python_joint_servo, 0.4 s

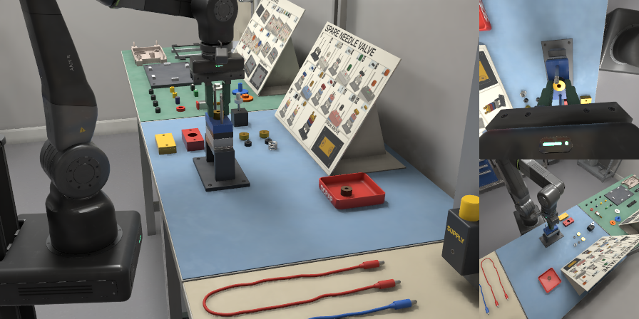R joints -30 3 100 0 76 -72, 364 99 155, 0 0 -100, -98 -20 0, 23. Torso joints 380. Base. Camera 363 -1150 598, 3 91 -41, 100 -4 -1
arm.servo_j([-0.520, 0.058, 1.751, -0.001, 1.334, -1.253])
arm.gripper.move(0.023)
torso.move(0.380)
base.move(0.000, 0.000, 0.000)

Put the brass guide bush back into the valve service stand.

arm.servo_j([-0.519, 0.061, 1.761, -0.001, 1.320, -1.255])
arm.gripper.move(0.018)
